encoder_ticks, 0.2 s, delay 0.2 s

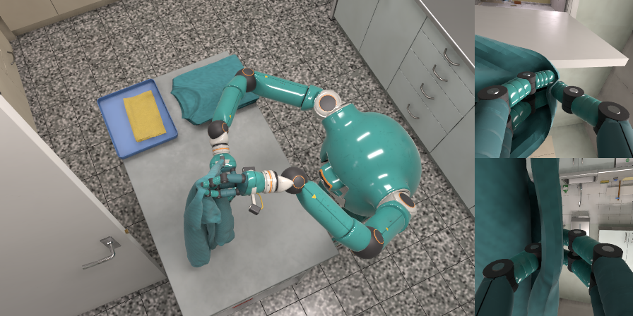R joints 93 69 -50 96 -44 36 51, 568 -36 382, 29 94 -19, -96 29 -2, 0, tips 0 -6 146, 12 5 147, -12 4 147. L joints 146 50 -75 68 47 -44 -120, 646 31 753, 93 -28 23, -22 7 97, 0, tips 0 5 142, 12 -7 145, -12 -8 145. Torso joints 445. Base. Camera 731 415 1794, -16 -37 -92, -90 43 -1
3110,2828,1478,3143,1546,2461,2624,0,0,-6,146,12,5,147,-12,4,147,3706,2614,1199,2817,2579,1547,687,0,0,5,142,12,-7,145,-12,-8,145,445,0,0,2048

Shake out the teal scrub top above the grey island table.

3204,2896,1431,3133,1462,2535,2661,0,0,19,132,12,-15,137,-12,-15,137,3716,2647,1199,2824,2655,1511,629,0,0,-10,134,12,6,139,-12,7,139,445,0,0,2048
